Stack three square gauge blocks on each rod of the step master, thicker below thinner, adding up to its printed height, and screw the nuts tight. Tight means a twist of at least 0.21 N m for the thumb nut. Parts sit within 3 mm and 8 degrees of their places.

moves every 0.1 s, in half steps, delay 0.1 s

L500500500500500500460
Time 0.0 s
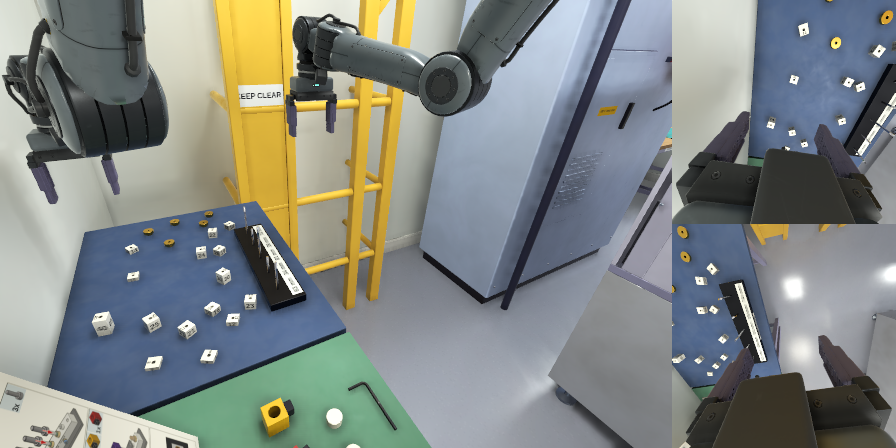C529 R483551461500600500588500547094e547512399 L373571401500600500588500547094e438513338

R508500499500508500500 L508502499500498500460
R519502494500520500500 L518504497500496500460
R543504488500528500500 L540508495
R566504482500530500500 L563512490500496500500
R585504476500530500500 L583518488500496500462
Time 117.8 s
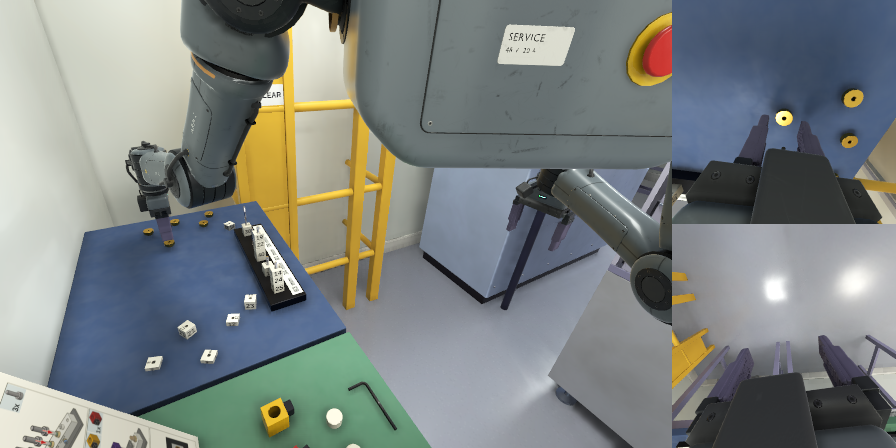C529 R619600419500600500555500417094e614563333 L381623447500600500454500589042e441549381

L500528500
L500528500
L500522500
L500514500
hold
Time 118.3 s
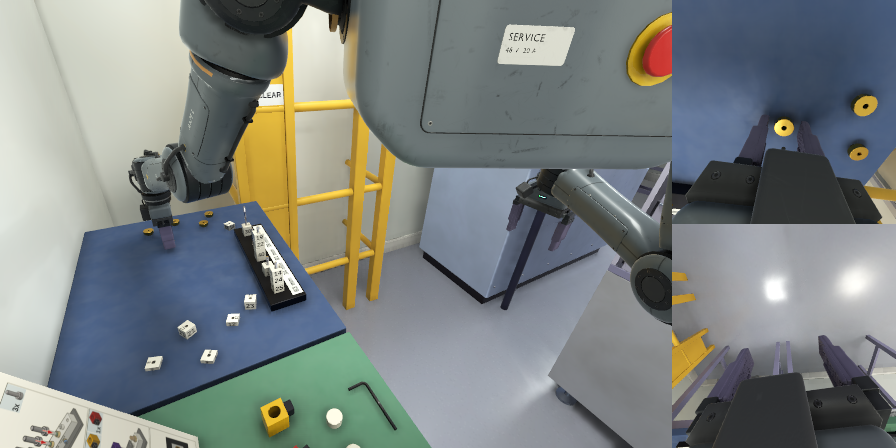C529 R620600419500600500555500417094e614563333 L381629446500600500454500589042e439547382

hold
hold
hold
L500502500
hold
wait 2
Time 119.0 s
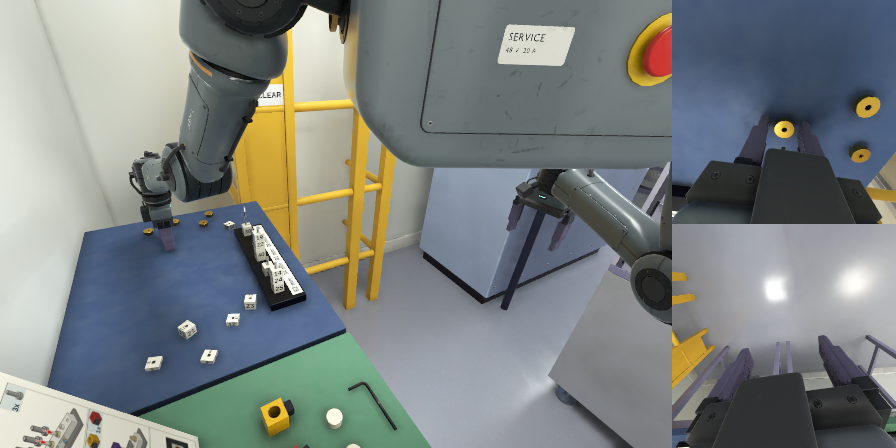C529 R620600419500600500555500417094e614563333 L381630446500600500454500589042e439547382

L500498500500500500460
L500500500500500500460
L500500500500500500460
hold
L500500500500500500467
hold
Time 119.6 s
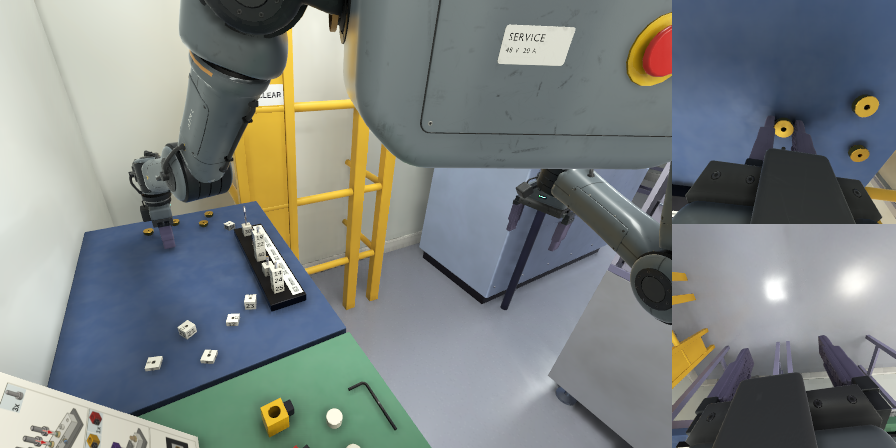C529 R620600419500600500555500417094e614563333 L381629446500600500454500589026e439547382

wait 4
L500494500
L502482500
L515468493502496500500
L537458479500494500500
L558458465500494500500
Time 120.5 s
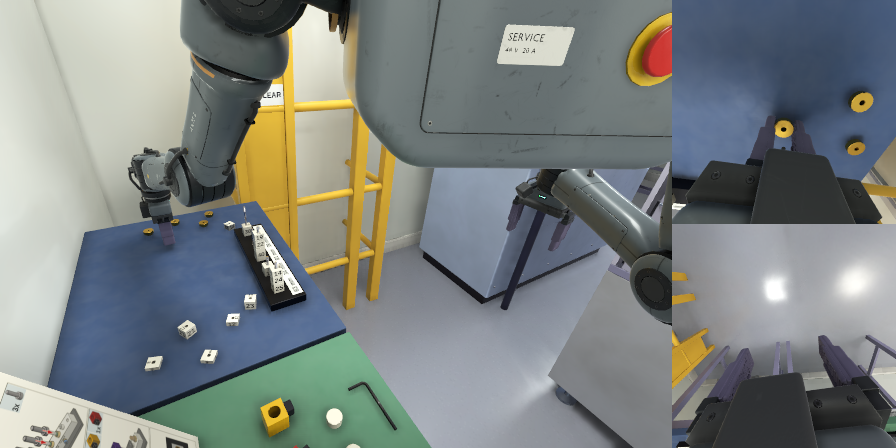C529 R619600419500600500555500417094e614563333 L384624445500600501452499588026e445553378

L575462455500494500500
L584468448498494498500
L588474447498494498500
L588476449498492498500
L588476449500492498500e571520444
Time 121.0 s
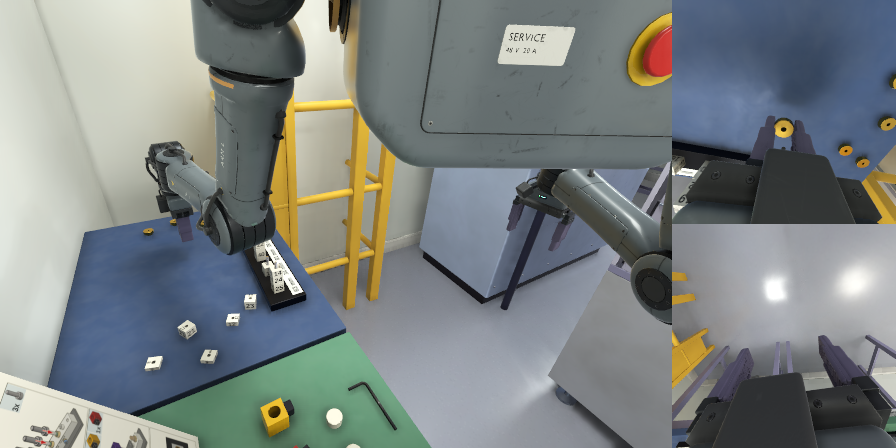C529 R620600419500600500555500417094e614563333 L405614433499600501447499585026e465564361

L588476449500494500500e571514442
L588478447498494500500
L588478447498494498500
L588476449500492498500
L588476449500492498500
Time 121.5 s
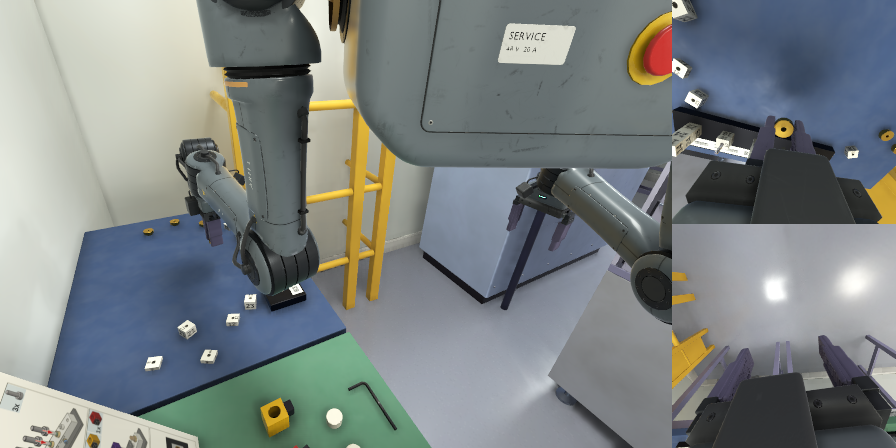C529 R620600419500600500555500417094e614563333 L430608418499600500442499581026e483566343

L590478449500494498500
L588478449500494500500
L586478449500494500500e535482426
L579482453500494498500e530480433
L572488460500494498500e519478439
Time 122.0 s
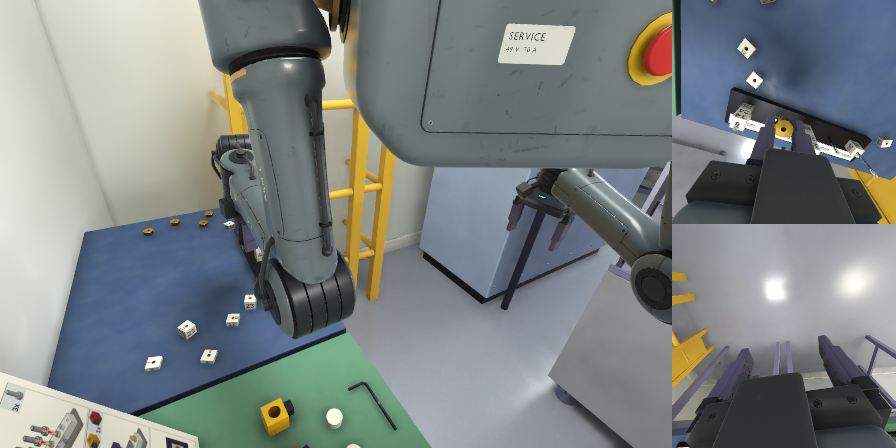C529 R620600419500600500555500417094e614563333 L454601404499600501437499577026e492562321

L559498467500492498500
L544506473500492498500
L528512485
L513514493
L504512499
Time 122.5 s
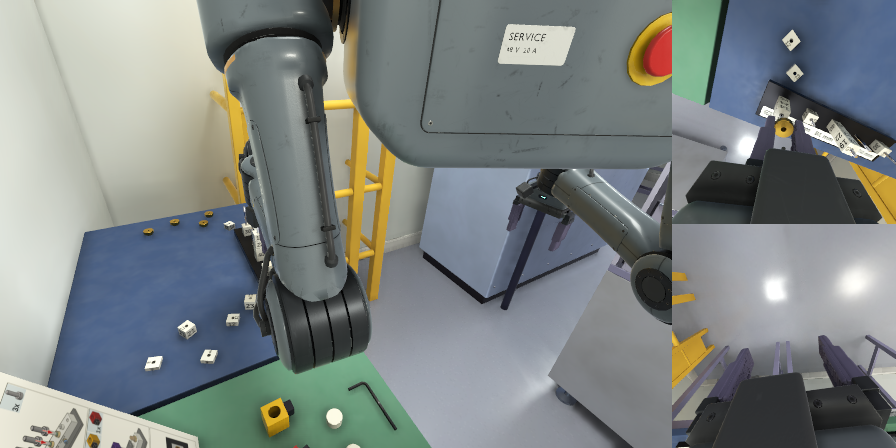C529 R620600419500600500555500417094e614563333 L466602397500600500432500574026e493558311

hold
hold
hold
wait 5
L500504500
L500508500
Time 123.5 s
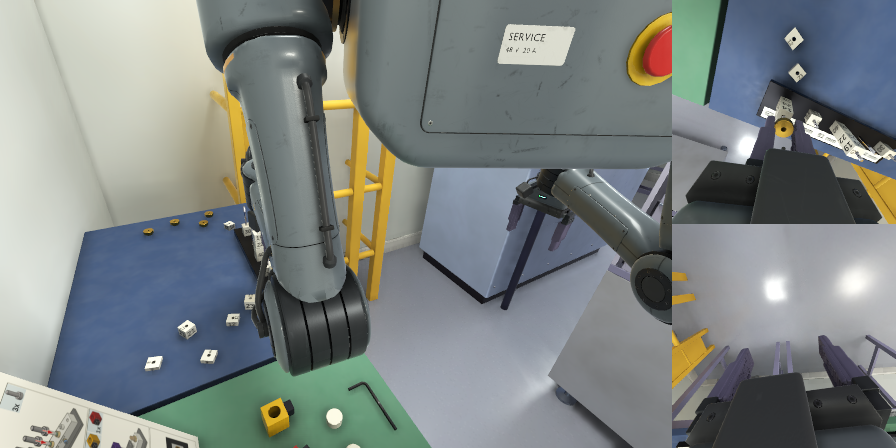C529 R620600419500600500555500417094e614563333 L466603397500600500433500574026e493558311

L500510500
L500510500
L500510498
L500510498
L500510500
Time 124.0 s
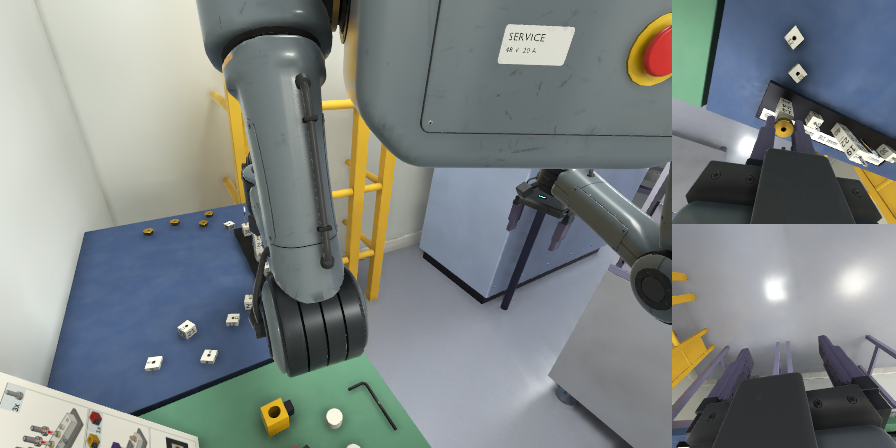C529 R620600419500600500555500417094e614563333 L466606397500600500433500574026e492558310

L500510500
L500506500
hold
hold
L500504500500514500500
L500504500500534500500
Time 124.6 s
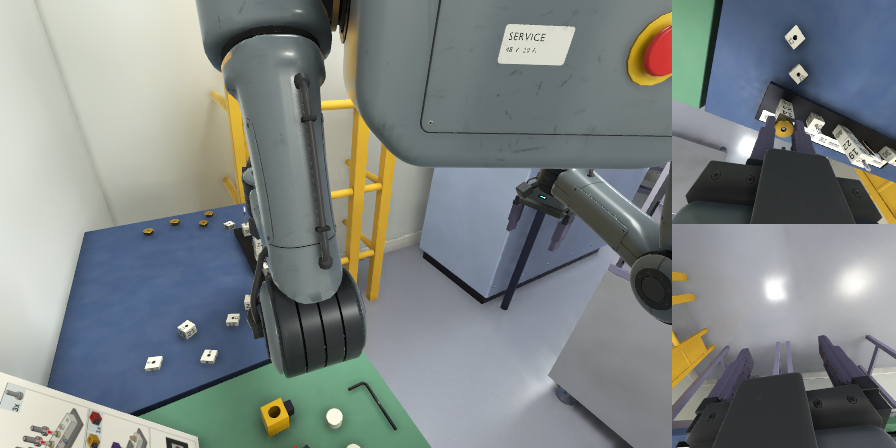C529 R619600419500600500555500417094e614563333 L466607397500600500434500575026e492558310

L500504500500564502500
L500504500500588502500e505500503
L500504500500598500500e500500500
L500504500500602500500e496500499
L500504500500602500500e496500499
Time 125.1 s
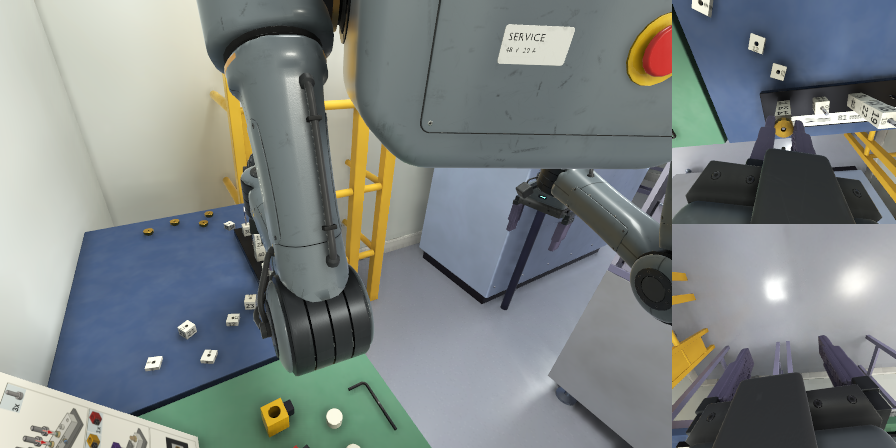C529 R619600419500600500555500417094e614563333 L466607397500600500501500600026e493558311

L500504500500602500500e498500500
L500504500500602500500e498500500
L500504500500602500500e500500500
L500504500500602500500e498500500
L500504500500602500500e498500500
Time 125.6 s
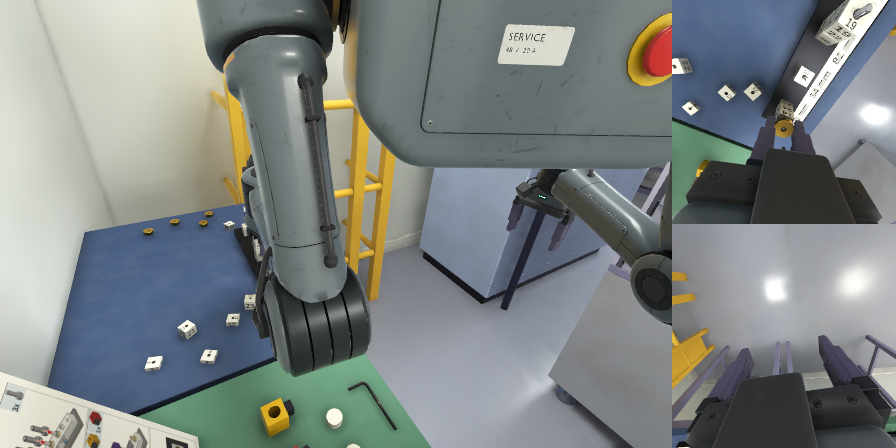C529 R619600419500600500555500417094e614563333 L466607397500600500583500556026e493558311

L500502500500602500500e498500500
L500502500500602500500
L500502500500600502500e498500500
L500502500500600502500e491500498
L500502500500602500500e493500497
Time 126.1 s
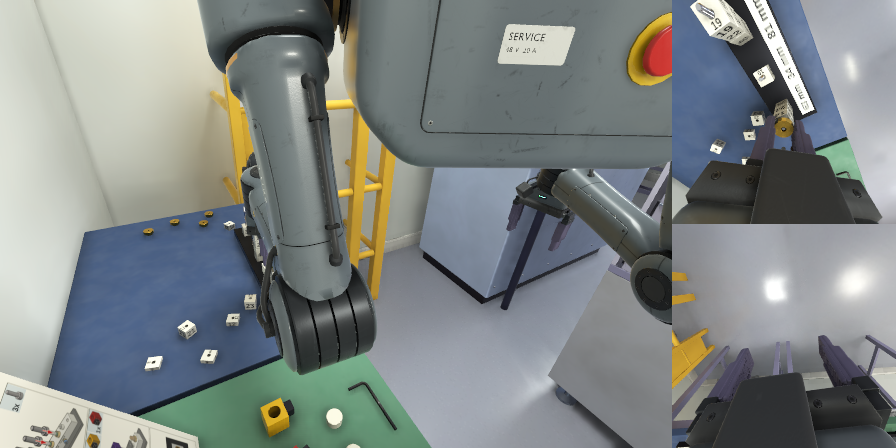C529 R619600419500600500555500417094e614563333 L466607397500600500593500463026e494558311

L500502500500602500500e495500497
L500502500500600500500e498500498
L500502500500600500500e500500500
L500502500500602500500e500500500
L500502500500602500500e500500500
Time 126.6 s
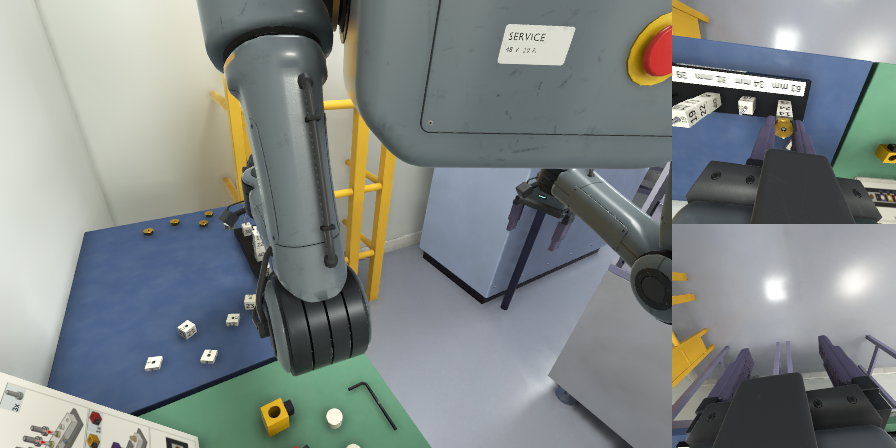C529 R619600419500600500555500417094e614563333 L466607397500600500521500402026e493558311

L500502500500600500500e498500498
L500502500500596500500e493500497
L500502500500572500500
L500500500500546500500
L500500500500522500500
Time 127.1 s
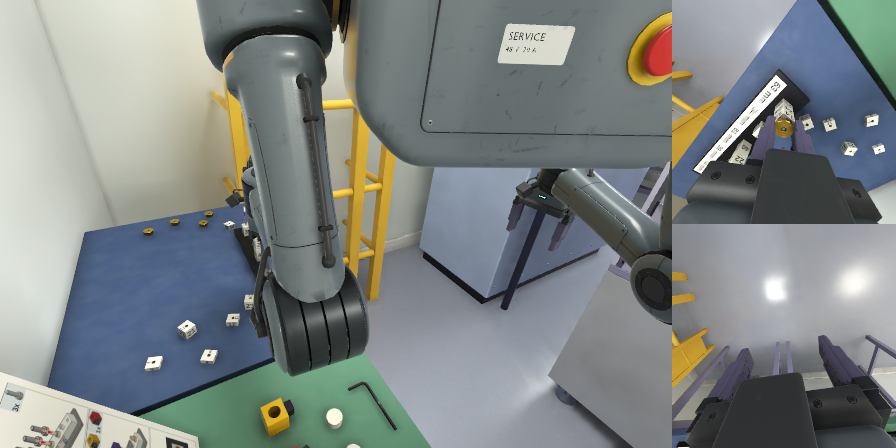C529 R619600419500600500555500417094e614563333 L466607397500600500443500418026e493558311

L500500500500506500500
hold
hold
L500502500500500500512
hold
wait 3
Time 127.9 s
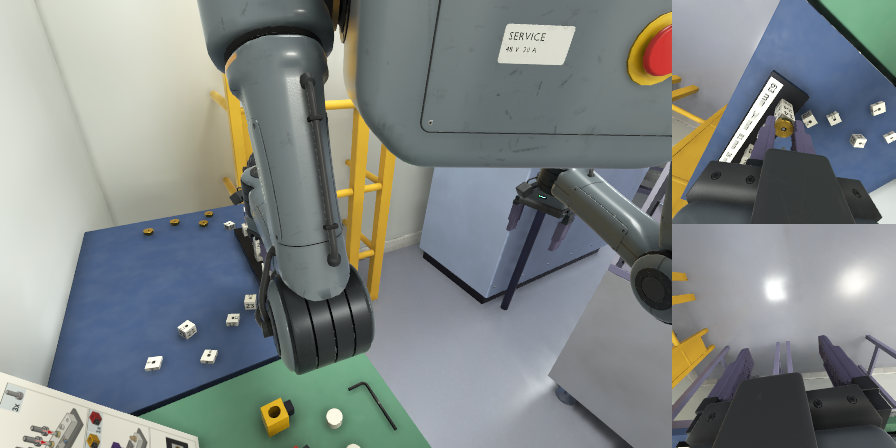C529 R620600419500600500555500417094e614563333 L466607397500600500438500421028e494558311

L500500500
L500500500500492500500
L500500500500476500500
L500500500500452500500
L500500500500426500500
